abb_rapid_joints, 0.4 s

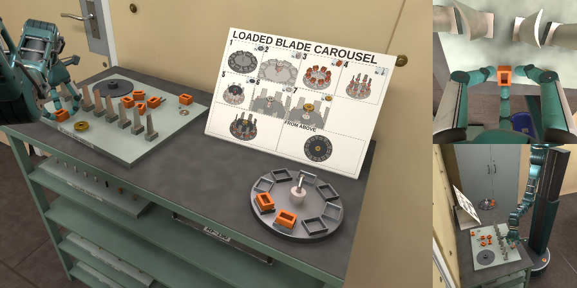R joints -30 14 87 15 -63 157, 454 243 47, 0 0 -100, -64 -77 0, 41, tips 0 -28 152, 26 15 152, -25 14 152. Torso joints 811. Base. Camera -165 -396 523, 77 22 -59, 30 -95 4
MoveAbsJ [-29.7,13.8,87.0,14.8,-63.4,157.0], vmax, fine, tool0;
g_MoveTo 41.2;
Set_thumb [0.0,-28.4,152.3];
Set_index [25.6,14.8,151.9];
Set_middle [-24.9,14.4,152.3];
Set_torso [811.4];
Set_base [0.0,0.0,0.0];

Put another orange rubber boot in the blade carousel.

g_MoveTo 29.8;
Set_thumb [0.0,-22.1,152.2];
Set_index [21.6,12.2,151.9];
Set_middle [-19.8,11.8,152.2];
